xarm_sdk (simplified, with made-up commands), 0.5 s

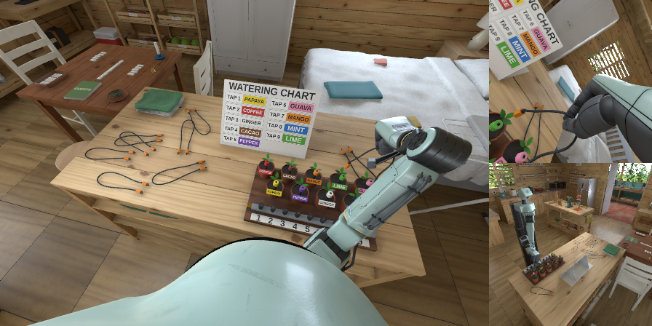R 613 -301 1082, 30 -31 -90, 95 23 23, 0, tips 19 48 149, 23 61 150, 8 54 76, -13 52 68. Base. Camera 102 18 1548, 59 15 -79, 25 -97 0
arm.set_servo_cartesian([613.1, -300.7, 1082.1, 165.4, 21.3, 98.1])
arm.set_gripper_position(0)
arm.move_thumb(19.0, 47.7, 148.6)
arm.move_index(23.0, 61.0, 150.1)
arm.move_middle(8.2, 54.4, 75.9)
arm.move_ring(-13.3, 52.2, 67.7)
base.move(0.0, 0.0, 0.0)

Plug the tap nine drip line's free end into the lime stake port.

arm.set_servo_cartesian([604.9, -299.2, 1080.3, 165.5, 21.3, 98.1])
arm.move_thumb(20.2, 58.7, 144.9)
arm.move_index(24.3, 50.7, 146.1)
arm.move_middle(8.2, 54.5, 75.9)
arm.move_ring(-13.3, 51.6, 67.6)
